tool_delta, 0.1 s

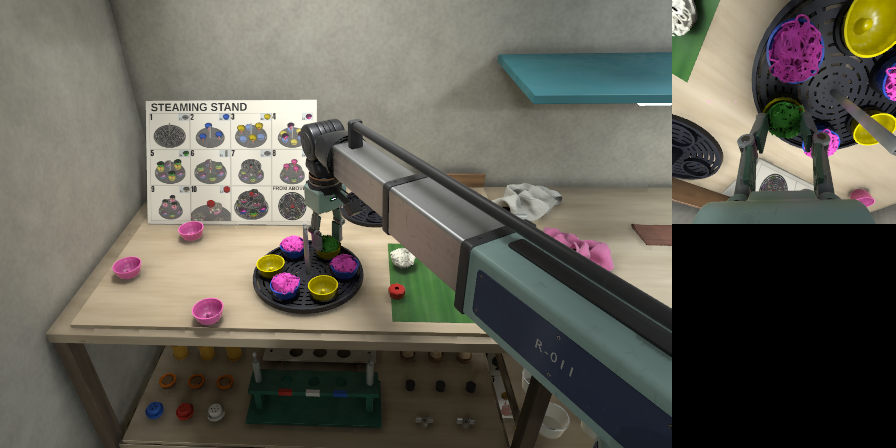R -34 592 850, 0 100 0, -78 0 -62, 41. Base. Camera 1456, -1 55 84, 100 3 0

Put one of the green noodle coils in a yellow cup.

R500500504500500500496 B500500500
